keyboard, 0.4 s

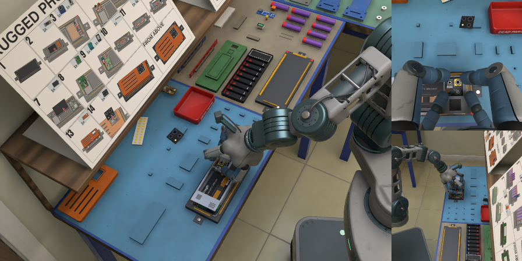R -5 992 630, -47 84 29, 87 39 29, 42, tips 0 -28 153, 21 0 152, 0 33 156, -35 0 156. Base. Camera 1061, -6 81 58, 100 8 0

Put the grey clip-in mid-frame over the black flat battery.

> d1 f2 x15
